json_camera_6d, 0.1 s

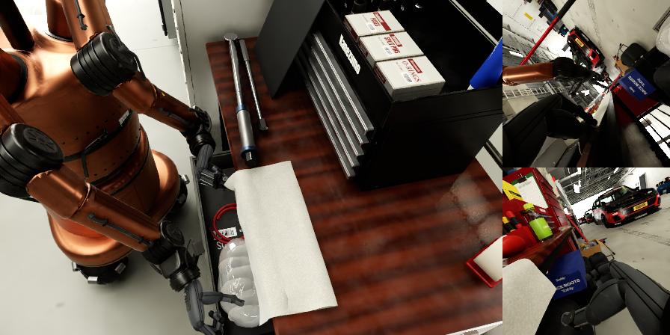R -34 306 740, 91 37 16, -24 81 -54, 44, tips 13 0 104, 13 78 105, 5 36 62, -8 34 55. L -52 43 883, 84 48 -26, 52 -57 63, 0, tips 8 -40 103, 18 -41 105, 5 -37 57, -8 -34 51. Camera 1417, 1 -60 -80
{"right": {"position": [-0.034, 0.306, 0.740], "rotation": [0.327, -0.453, -0.829, -0.239, 0.810, -0.536], "gripper": 0.044, "thumb": [0.013, 0.000, 0.104], "index": [0.013, 0.078, 0.105], "middle": [0.005, 0.036, 0.062], "ring": [-0.008, 0.034, 0.055]}, "left": {"position": [-0.052, 0.043, 0.883], "rotation": [-0.157, 0.665, 0.730, 0.524, -0.570, 0.633], "gripper": 0.000, "thumb": [0.008, -0.040, 0.103], "index": [0.018, -0.041, 0.105], "middle": [0.005, -0.037, 0.057], "ring": [-0.008, -0.034, 0.051]}}

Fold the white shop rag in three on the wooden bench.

{"right": {"position": [-0.034, 0.306, 0.741], "rotation": [0.328, -0.455, -0.828, -0.238, 0.808, -0.538], "gripper": 0.044, "thumb": [0.013, 0.000, 0.104], "index": [0.013, 0.079, 0.105], "middle": [0.005, 0.036, 0.062], "ring": [-0.008, 0.034, 0.055]}, "left": {"position": [-0.052, 0.043, 0.883], "rotation": [-0.157, 0.665, 0.730, 0.524, -0.570, 0.633], "gripper": 0.000, "thumb": [0.014, -0.050, 0.100], "index": [0.017, -0.030, 0.100], "middle": [0.005, -0.037, 0.055], "ring": [-0.008, -0.034, 0.050]}}
